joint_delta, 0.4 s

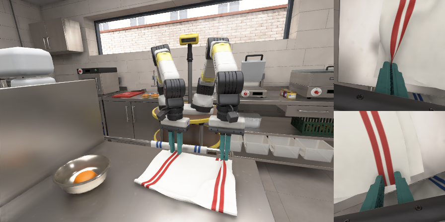R joints -22 55 2 70 -11 59 40, 682 95 897, 0 0 -100, -17 -98 0, 22. L joints 7 48 -6 69 -5 61 -13, 719 286 920, -1 0 -100, -7 -100 0, 2. Camera 1265 266 1232, -91 -32 -26, -32 95 -4

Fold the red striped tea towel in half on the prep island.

R500503498504499492503490 L501501500500501500500498
